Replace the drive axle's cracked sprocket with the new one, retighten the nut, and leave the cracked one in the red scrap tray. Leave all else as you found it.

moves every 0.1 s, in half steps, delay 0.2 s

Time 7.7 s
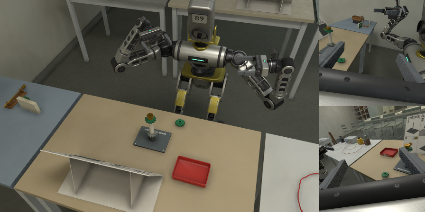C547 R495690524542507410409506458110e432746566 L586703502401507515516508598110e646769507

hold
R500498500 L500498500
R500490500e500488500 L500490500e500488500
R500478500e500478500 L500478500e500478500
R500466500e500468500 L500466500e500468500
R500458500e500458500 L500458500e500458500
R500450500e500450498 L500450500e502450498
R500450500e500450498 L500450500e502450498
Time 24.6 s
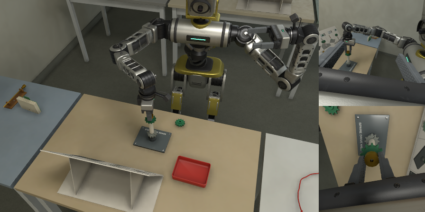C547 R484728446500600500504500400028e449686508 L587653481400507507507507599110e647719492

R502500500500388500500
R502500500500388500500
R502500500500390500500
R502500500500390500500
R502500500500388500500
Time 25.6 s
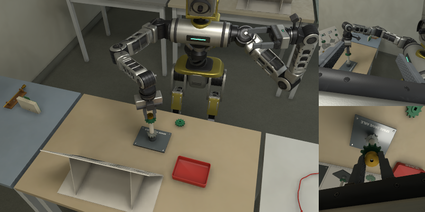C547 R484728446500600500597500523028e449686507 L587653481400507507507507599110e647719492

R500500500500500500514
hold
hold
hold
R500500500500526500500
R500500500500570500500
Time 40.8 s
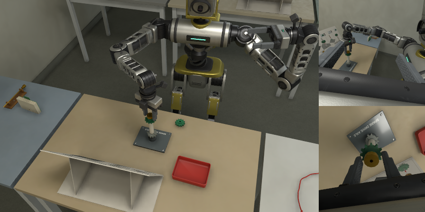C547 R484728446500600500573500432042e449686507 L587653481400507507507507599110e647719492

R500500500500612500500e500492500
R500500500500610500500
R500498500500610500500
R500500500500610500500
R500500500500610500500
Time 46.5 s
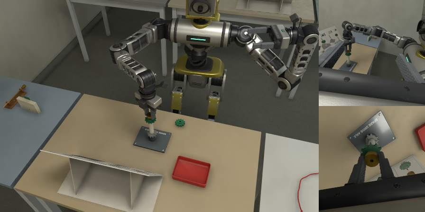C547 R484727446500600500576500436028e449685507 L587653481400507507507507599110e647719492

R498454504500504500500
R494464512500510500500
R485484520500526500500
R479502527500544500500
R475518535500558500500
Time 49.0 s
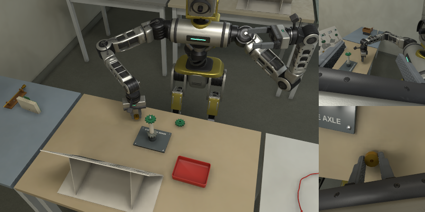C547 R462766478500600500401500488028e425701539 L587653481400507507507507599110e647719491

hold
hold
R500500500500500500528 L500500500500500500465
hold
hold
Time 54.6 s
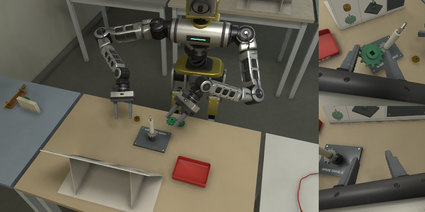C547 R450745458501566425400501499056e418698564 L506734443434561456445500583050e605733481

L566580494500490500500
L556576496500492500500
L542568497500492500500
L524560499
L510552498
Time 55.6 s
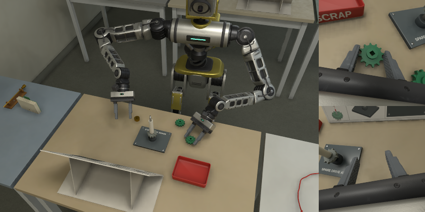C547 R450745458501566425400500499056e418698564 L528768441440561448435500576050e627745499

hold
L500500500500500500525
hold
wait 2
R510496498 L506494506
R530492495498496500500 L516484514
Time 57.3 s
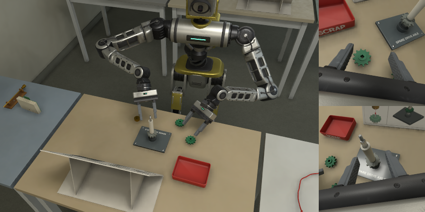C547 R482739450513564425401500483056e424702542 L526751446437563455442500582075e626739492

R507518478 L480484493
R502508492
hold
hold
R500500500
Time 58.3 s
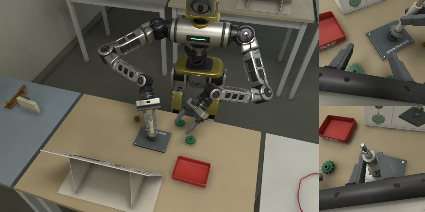C547 R484744443513564425401500483019e427706536 L518745444435565460448500586075e617736486

hold
R500488500
R500470500e498482496
R500448500e496472496
R500428500e496468496
R500418500e498460492
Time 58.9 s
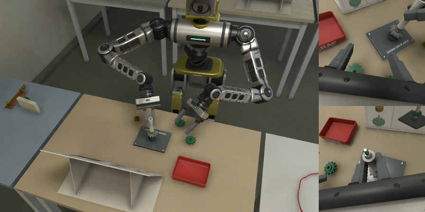C547 R484739443513564425401500483019e427704536 L518745444435565460448500585075e618736486

R500416500
R500420500
R500422500
R498432500
R494446500
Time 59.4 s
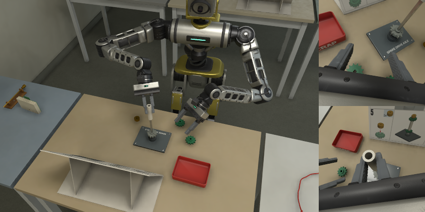C547 R484717443513564425401500483019e426694535 L518745444435564460448500585075e617736486

R482470501500502500500
R468494503500504500500
R450516506500506500500
R434532510500508500500
R422542512500510500500
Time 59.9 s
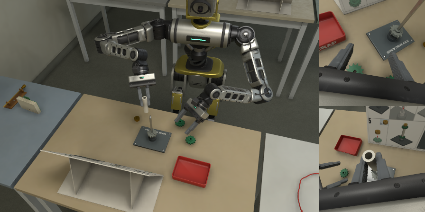C547 R480708444512565425401500484019e425690536 L518745444435564460448500586075e617736486

R414546511500510500500e480508559
R414546511500510500500e484502556
R418544514500510500500
R432538512500510500500
R452526507500506500500
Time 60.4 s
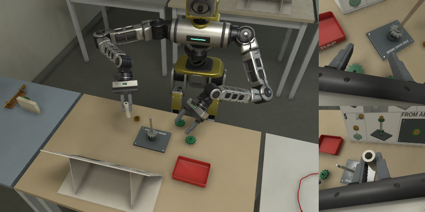C547 R457720447505565424400500494019e420693550 L518745444435565460448500586075e617736486

R472514503500504500500
R488506502
hold
hold
hold
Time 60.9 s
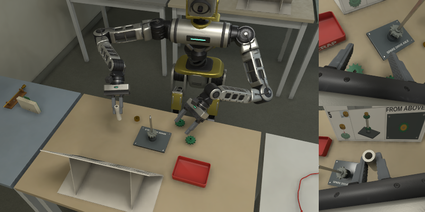C547 R447725449501564423400500498019e419694557 L518745444435565460448500585075e617736486

L476504501500514502500
L450512502500530502500
L426520504498546502500
L408522505498556504500
L406522505500558506500
L414524505500554506500
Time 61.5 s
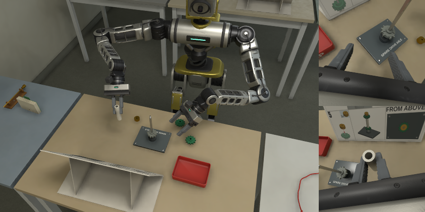C547 R447725449501564424400500498019e419694557 L510747444429564471462500593075e612734483

L430526506498536504500
L444528504
L458526503500502500500
L470522501
L484514500500500500500
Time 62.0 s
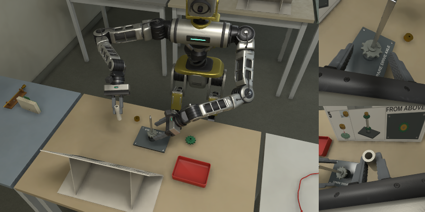C547 R447725449501564424400500498019e419694557 L486755445421561504505500600075e591730480

hold
hold
hold
L500500502500500500463
hold
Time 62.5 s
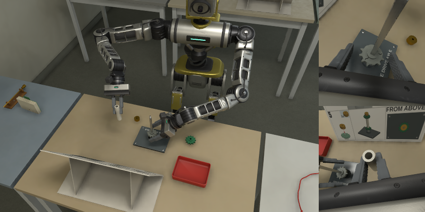C547 R447725449501564423400500498019e419694557 L482758446421561504505500600075e587730481

hold
hold
hold
L500496500
L500478500
L500454500
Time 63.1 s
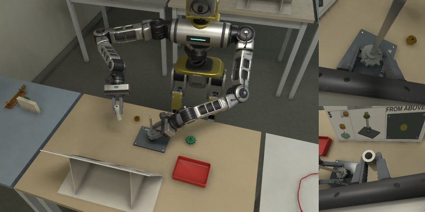C547 R447725449501564423400500498019e419694557 L482758446421561504505500600049e587730481

L500434500
L500420500
L500414500
L500412500
L500412502
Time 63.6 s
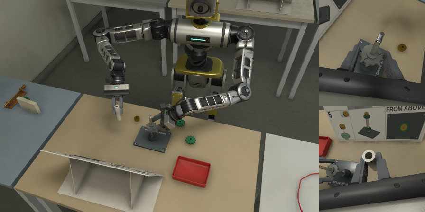C547 R447725449501564423400500498019e419694557 L482742446421561504505500600049e588725477

L500416500
L500430500
L502446498
L510468488500492500500
L519488477500484500500
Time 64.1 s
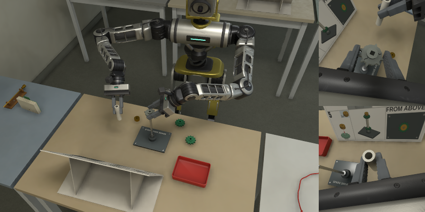C547 R447725449501564423400500498019e419694557 L482720446421561504505500600049e587713473

L529512465500478500500e524518503
L537534455500472500500e532528505
L548550441500466500500
L558558432500460500500
L562560428500456500500
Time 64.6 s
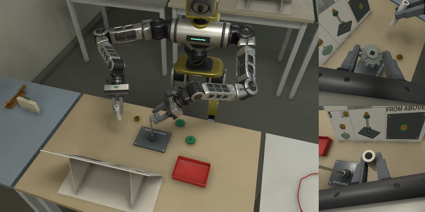C547 R447725449501564423400500498019e419694557 L489722437422561488485500599049e592714472

L562560428500454500500
L562562428500454500500
L564562428498454500500
L566562428498456500500
L566560430500456500500
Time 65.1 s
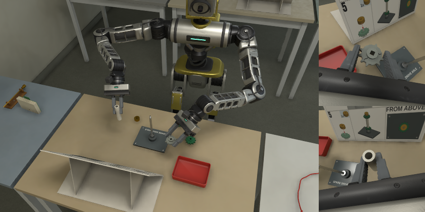C547 R447725449501564423400500498019e419694557 L505737419431561460450500586049e603723475

L562556434500458500500
L558552440500460500500
L543540455500470500500
L527526471500480500500
L514512486
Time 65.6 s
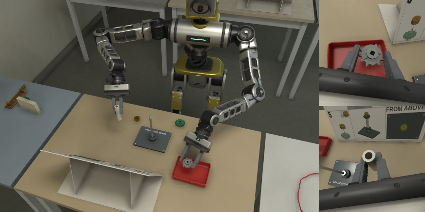C547 R447725449501564424400500498019e419694557 L522753400453561436420500559049e605729479

hold
L500500500
hold
L498502500
L500516500
L500532500
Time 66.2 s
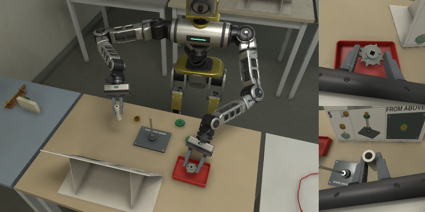C547 R447725449501564423400500498019e419694557 L526757396459561432415500552049e604730479

L500538500
L500536500
L500530502
L500518502
L500508500
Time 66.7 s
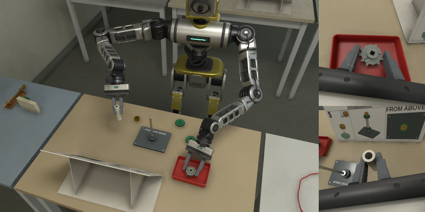C547 R447725449501564424400500498019e419694557 L526764396458561432415500552049e603732481

hold
hold
L500502500500498500513
hold
hold
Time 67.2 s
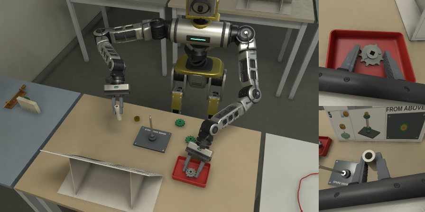C547 R447725449501564423400500498019e419694557 L526767396459561432415500552049e602733481

hold
L502496502
L506480510
L511462518
L513446532500504500500
L513444548500508498500
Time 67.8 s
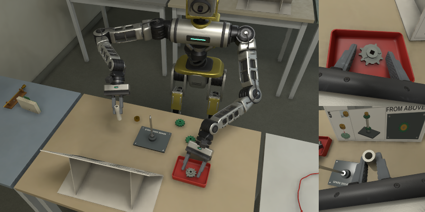C547 R447725449501564424400500498019e419694557 L526765397459561432414500551062e603734482

L504462570500522498500
L493482590502538498500
L489494606502546498500
L486500616502550498500
L486502618502552496500
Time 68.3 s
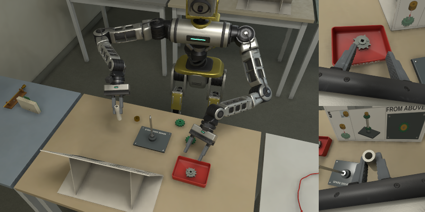C547 R447725449501564423400500498019e419694557 L528754410452561437421501561062e617733483

L488500618502552496500
L488506620502552498500
L488514620502552498500
L491524612504550496500
L493530600504548498500
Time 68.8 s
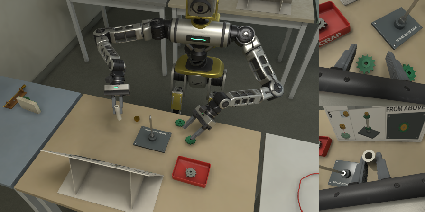C547 R447725449501564423400500498019e419694557 L525754445429564470462502592062e631731488

L494528576502536498500
L496522550500524498500
L497512524500512500500
L500504506
hold
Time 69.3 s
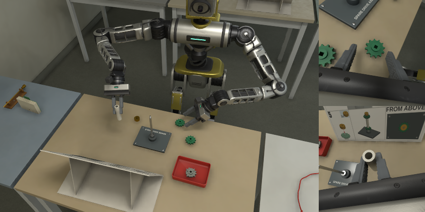C547 R447725449501564423400500498019e419694557 L524761469425566498498501600062e634731490

hold
L490508500500500500513
L480518499
L474524501
L474524501e476508493
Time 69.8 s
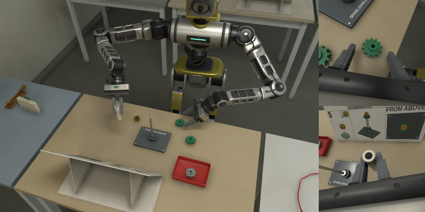C547 R447725449501564423400500498019e419694557 L523762469425566499499501600067e634732490

L478520501
L482514499
L490510502
hold
hold
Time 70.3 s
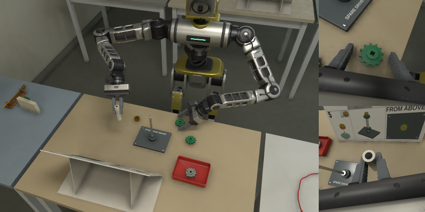C547 R447725449501564423400500498019e419694557 L516768470425566499499500600075e628735489

hold
L500498500500500500468
hold
hold
hold
L500488500
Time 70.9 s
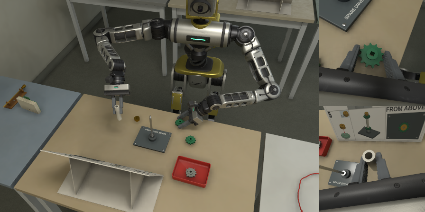C547 R447725449501564423400500498019e419694557 L516768470425566499499500600050e627735489

L500466500
L490444492
L475426479
L457418469502502500500
L445420458500504500500
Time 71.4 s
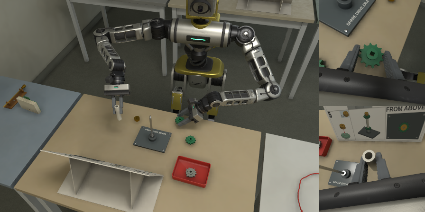C547 R447725449501564423400500498019e419694557 L516761469424566499499501600050e627733487

L439422454
L439422454500502500500
L439424454500504500500
L437424452
L441428456500502500500
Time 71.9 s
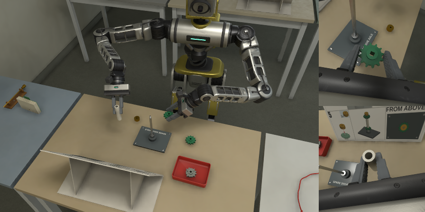C547 R447725449501564424400500498019e419694557 L501739458425566501502500600050e609723476

L445436464500502500500
L453452473
L465472481
L476494487498500502500
L488514494
